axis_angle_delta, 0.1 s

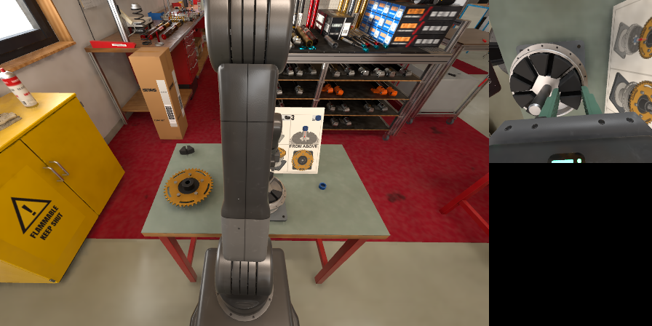R 422 -78 123, 0 0 -100, 100 0 0, 39. Base. Head 0 45. Camera -88 0 693, 71 0 -71, 0 -100 0

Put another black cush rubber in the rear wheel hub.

position: -0.1 0.0 -0.7; gripper: 3.0
base: 0.0 0.0 0.0
